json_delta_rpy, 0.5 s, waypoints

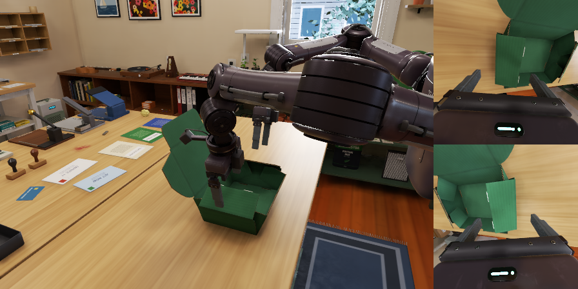R 539 -139 1014, 0 28 -96, 0 -96 -28, 110. L 538 150 1016, -1 -27 -96, 0 -96 27, 110. Base. Camera 294 760 1416, 38 -83 -40, -91 -41 -1

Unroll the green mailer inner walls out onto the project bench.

{"right": {"position": {"x": 5.1, "y": 13.9, "z": -19.5}, "rotation": {"roll": -12.3, "pitch": -0.1, "yaw": 0.0}}, "left": {"position": {"x": 6.1, "y": -14.2, "z": -19.3}, "rotation": {"roll": 12.1, "pitch": -0.1, "yaw": -0.1}}, "base": {"forward": -0.2, "left": 0.2, "turn_left": 0.0}}
